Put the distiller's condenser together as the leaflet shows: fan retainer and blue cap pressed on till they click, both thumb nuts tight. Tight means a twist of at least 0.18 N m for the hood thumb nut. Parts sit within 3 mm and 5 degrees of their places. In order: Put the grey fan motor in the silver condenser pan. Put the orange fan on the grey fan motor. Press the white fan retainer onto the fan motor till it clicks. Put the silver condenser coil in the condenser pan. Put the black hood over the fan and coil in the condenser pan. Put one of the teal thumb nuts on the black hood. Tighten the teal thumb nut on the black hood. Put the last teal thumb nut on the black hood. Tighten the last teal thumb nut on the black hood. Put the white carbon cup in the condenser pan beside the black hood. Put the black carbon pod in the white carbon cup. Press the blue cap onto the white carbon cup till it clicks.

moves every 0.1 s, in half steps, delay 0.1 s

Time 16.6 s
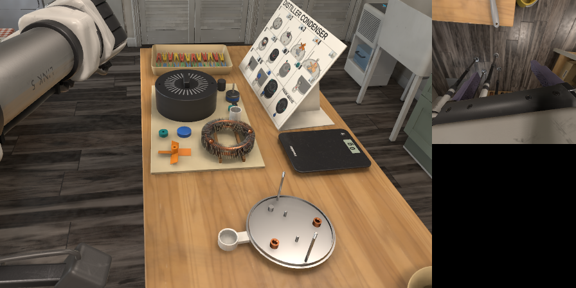C539 R463588274500600500546500411110e459549362

hold
B501502499
B503506496
B506511491
B510517487
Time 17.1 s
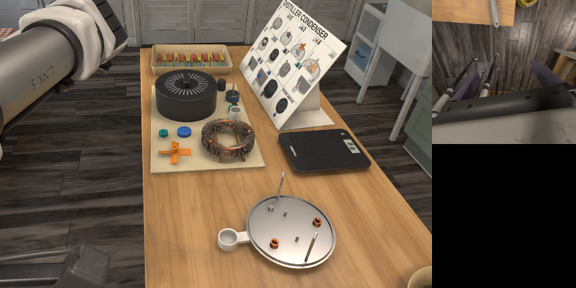C539 R463588274500600500545500411110e459549362

B513522483
B515527479
B518531476
B520535474
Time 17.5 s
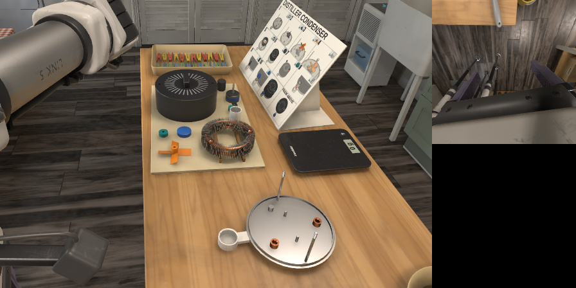C539 R461588279500600500540500409110e462548366

B522537471
B523539469
B524541468
B524542468
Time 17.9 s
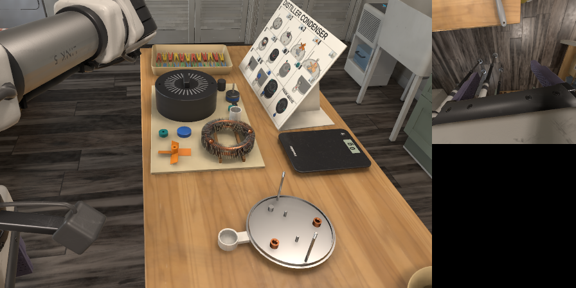C539 R459588286500600500532500405110e467548373

B524542468
B523540469
B522538470
B521536472
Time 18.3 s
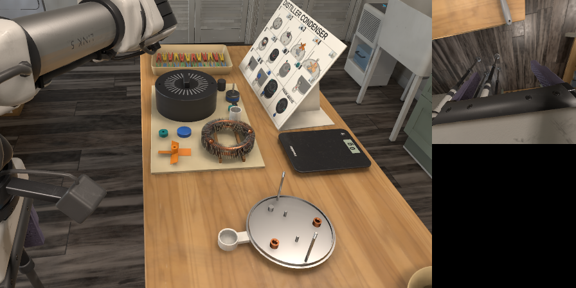C539 R458588294500600500523500403110e474548380

B520533474
B517529477
B514525481
B511520485
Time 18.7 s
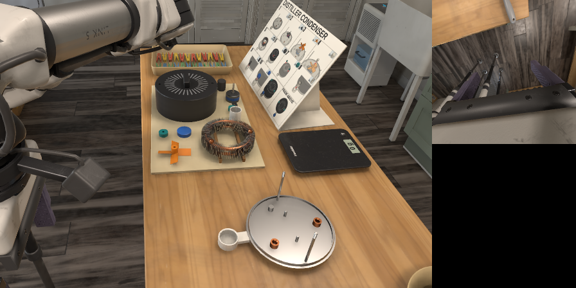C539 R457588301500600500516500401110e480548385

B508515489
B505509493
B502504497
hold
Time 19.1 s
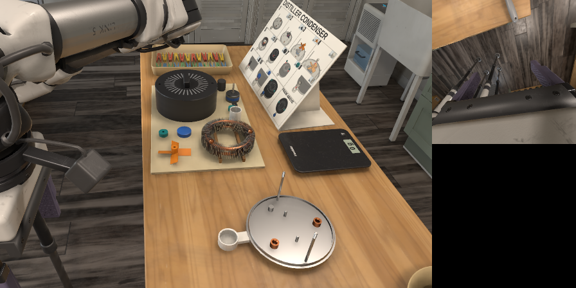C539 R457588303500600500513500401110e483548387

hold
hold
hold
R509500515
R519500531
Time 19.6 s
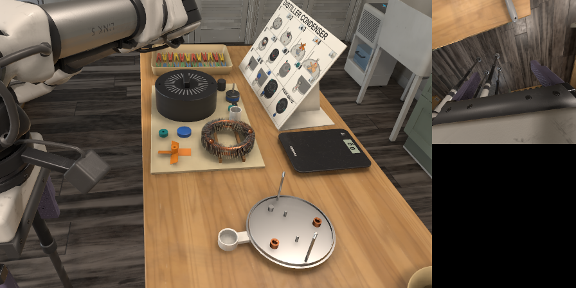C539 R457588303500600500513500401110e483549387

R531500551500498500500
R539498567500496500460
R551500585500494500460
R559500601500492500460
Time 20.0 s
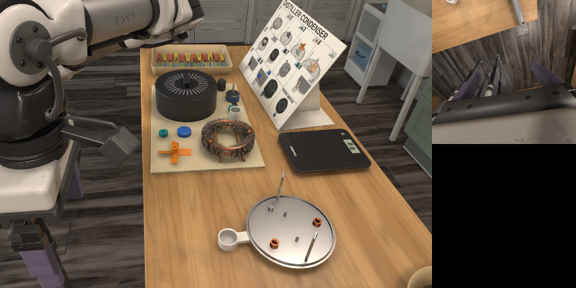C539 R463588313500600500514500401110e484551399

R564500608500486500500
R565500611502482500500
R565500613502480500460e463516610
R562500614502478500500e444494610
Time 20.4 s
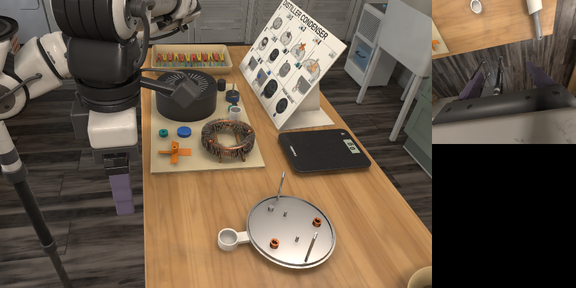C539 R476588336500600499523499403086e481557422

R558500615502478500500e440498603
R552498616500478498500e438508592
R549500619500476498500e425496589
R544500622502476500500e423494580
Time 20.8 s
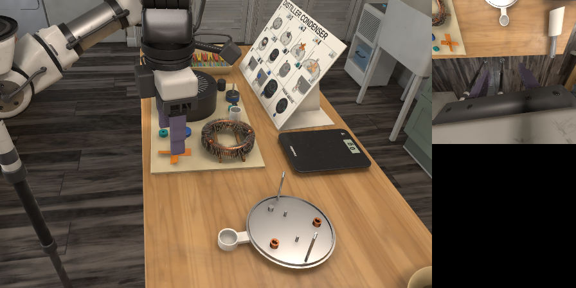C539 R488588361500600499539499408060e469558445

R540500623502478500500e423498572
R535500624500478500500e417492562
R533500626500476500500e421498555
R529500627502476500500e435512546
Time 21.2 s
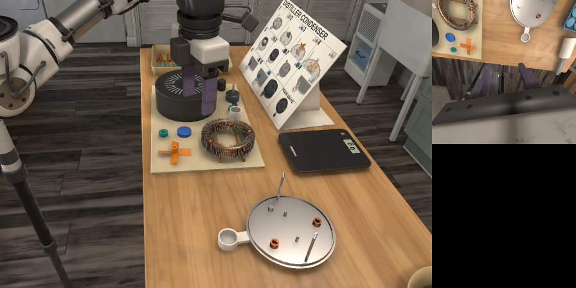C539 R497588388500600499554499416060e451557461

R527500626502478500500e429494536
R527500624502478499500e429484528
R527500626502478499500e445496523
R529500627500478500500e462510520
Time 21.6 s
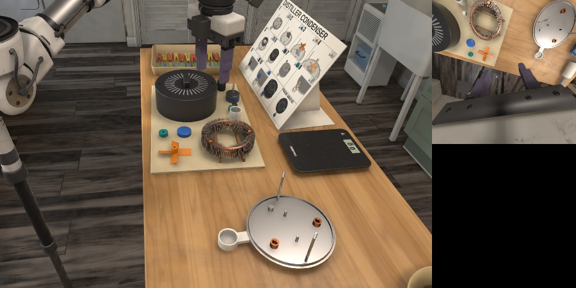C539 R503588415500600500568500427060e436556469

R530502627500476500500
R529502625502476499500
R527504624502478500500
R527508624502478500500
